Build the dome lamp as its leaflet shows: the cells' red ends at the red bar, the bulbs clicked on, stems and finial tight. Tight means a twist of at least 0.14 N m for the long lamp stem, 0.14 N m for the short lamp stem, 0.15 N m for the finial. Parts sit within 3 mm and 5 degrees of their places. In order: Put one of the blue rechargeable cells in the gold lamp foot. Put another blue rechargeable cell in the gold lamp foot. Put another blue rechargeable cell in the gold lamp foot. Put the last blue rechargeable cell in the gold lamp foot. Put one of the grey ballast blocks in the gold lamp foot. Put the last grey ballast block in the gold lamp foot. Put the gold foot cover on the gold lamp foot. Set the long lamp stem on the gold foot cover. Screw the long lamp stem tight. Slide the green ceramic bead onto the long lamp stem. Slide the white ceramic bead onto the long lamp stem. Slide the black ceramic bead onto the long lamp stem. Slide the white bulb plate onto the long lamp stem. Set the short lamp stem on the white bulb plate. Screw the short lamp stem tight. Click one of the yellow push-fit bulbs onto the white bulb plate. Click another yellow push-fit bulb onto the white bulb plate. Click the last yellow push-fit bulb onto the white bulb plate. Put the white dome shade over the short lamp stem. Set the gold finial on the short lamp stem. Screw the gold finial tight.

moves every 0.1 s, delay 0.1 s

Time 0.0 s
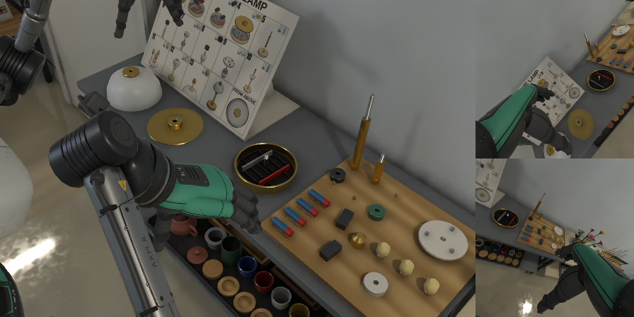C545 R492628346500600500591500543096t515488623i521606624m504606625r487607622l472604602e497625268 L461622460499600500410500457096t515512623i521394624m504394625r487393622l472396602e392643456

hold
R499496499 L499495499
R498487499e497489499 L498486499500500499500e498489498
R497478499501500499500e494481499 L497478499e497480496
R497474499e494478499 L497474499e498476495
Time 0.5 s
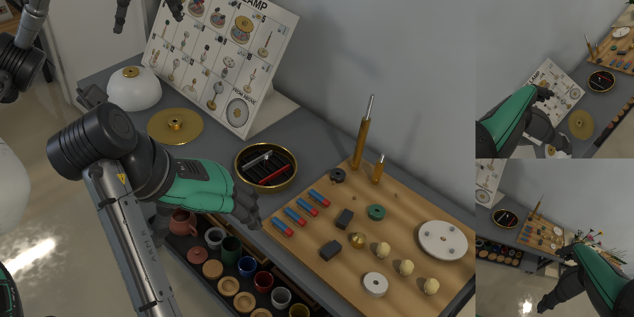C545 R492623346500600501591499542096t515488623i521606624m504606625r487607622l472604602e496620268 L461616460501600500410501457096t515512623i521394624m504394625r487393622l472396602e392638456

R499479499e495483501 L499479499e501480495
R502484501e496485500 L502485501e501483495
R504492502499500501500e497490499 L504493502500500501500e498488497
R503500501 L503500501e498495499
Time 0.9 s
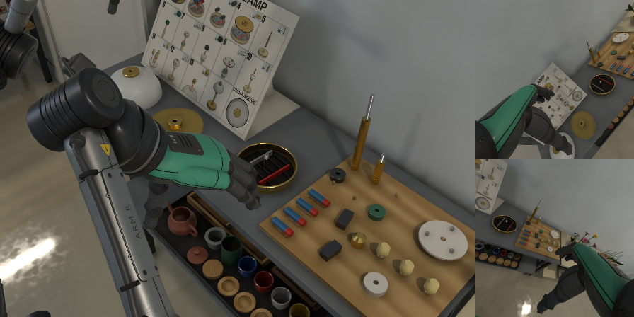C545 R492615346500600501590500543096t515488623i521606624m504606625r487607622l472604602e494614268 L461609460500600500410500457096t515512623i521394624m504394625r487393622l472396602e391630454

R501502500 Le500500500
hold
hold
hold
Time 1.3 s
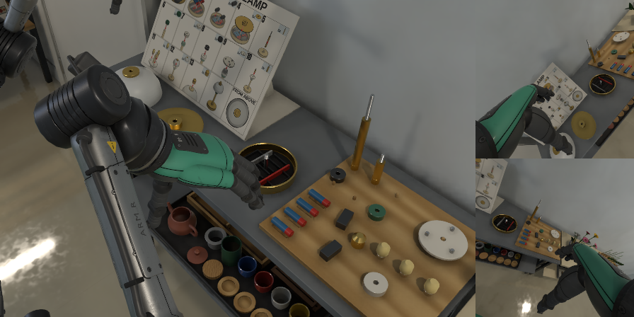C545 R492616346500600500590500543096t515488623i521606624m504606625r487607622l472604602e494614268 L461610460500600500410500457096t515512623i521394624m504394625r487393622l472396602e391630454

B501500503
L500499500 B504500514
B509501529
B515502543
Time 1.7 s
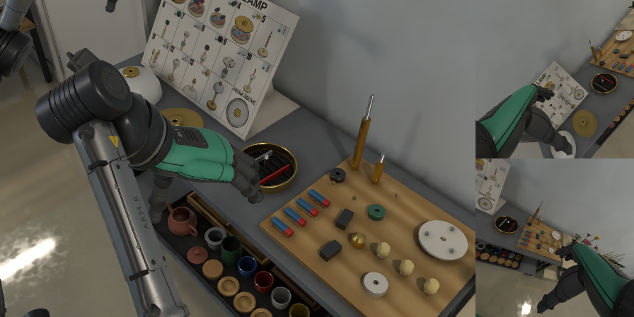C545 R492616349500600501589500545096t515488623i521606624m504606625r487607622l472604602e496614270 L458609462500600501411500455096t515512623i521394624m504394625r487393622l472396602e390630454

B519503555
B521503564
B522503569
B522504569
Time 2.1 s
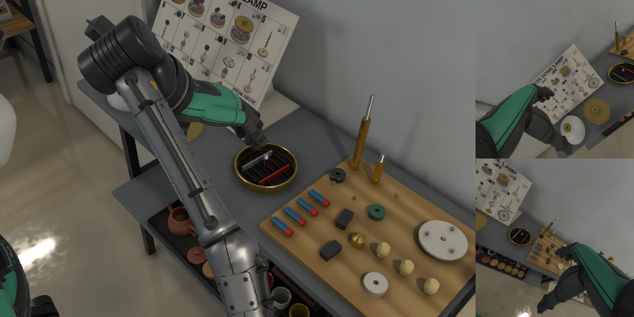C545 R494616376500600500578500562096t515488623i521606624m504606625r487607622l472604602e513614301 L437610480500600500422500438096t515512623i521394624m504394625r487393622l472396602e370630458

B521504565
B519503557
B515502545
B510501530
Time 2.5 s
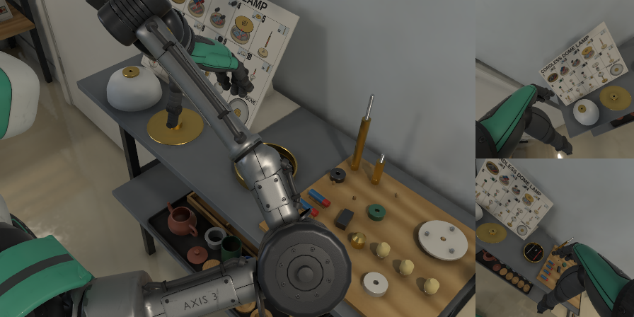C545 R490616399500600500566500575096t515488623i521606624m504606625r487607622l472604602e522614328 L416610492500600500434500425096t515512623i521394624m504394625r487393622l472396602e354630458

B505500515
hold
hold
hold
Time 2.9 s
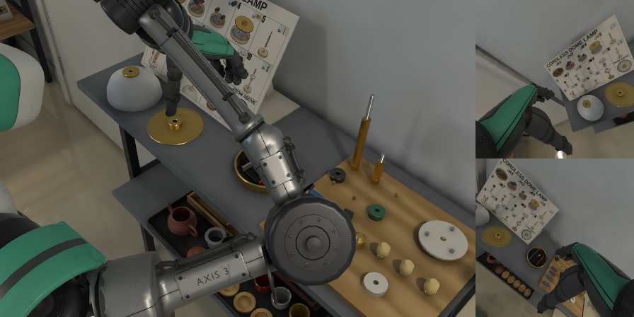C545 R489616402500600500564500576096t515488623i521606624m504606625r487607622l472604602e523614332 L413609493500600500436500423096t515512623i521394624m504394625r487393622l472396602e352630458

hold
hold
Li499500500m500504500
Li498500500m500524497r500516501l500505502
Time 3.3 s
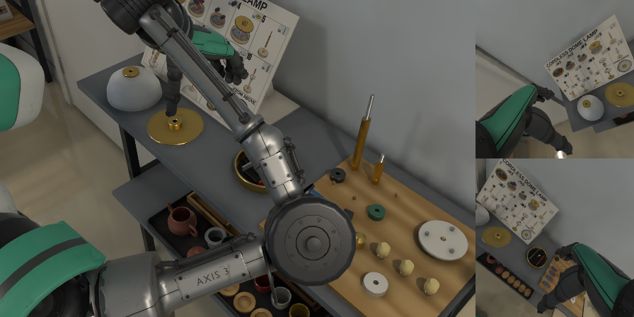C545 R489616402500600500564500576096t515488623i521606624m504606625r487607622l472604602e523614332 L413610493500600500436500423096t515512623i521394624m504394625r487393622l472396602e352630458

Li496500500m501551480r500543492l502529507
Li495500500m502556456r502563465l506558492
Lm502536456r503549448l507559464
Lm501513472r502524457l505535455
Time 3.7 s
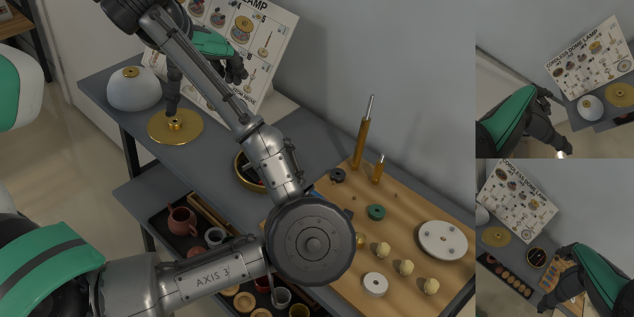C545 R489616402500600500565500576096t515488623i521606624m504606625r487607622l472604602e523614332 L413610493500600500436500423072t515512623i516395624m506454587r489456591l477452596e352630458

Lm501503491r501504479l501509468
Lm500501495l500499486
Lr500500498
Ri499500500m500496500 Lr500499496l501500496
